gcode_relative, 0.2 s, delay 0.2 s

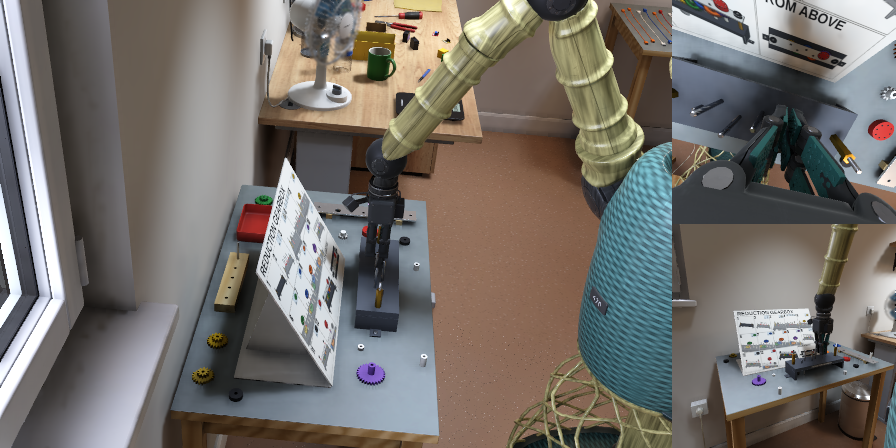R 561 -321 93, -1 1 -100, -27 -96 0, 5. Camera 1021 1069 1123, -21 -81 -55, -98 21 7

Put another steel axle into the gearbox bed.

G91 G1 X-0.1 Y-0.4 Z-1.5 A0.0 B0.0 C0.0 S0.0
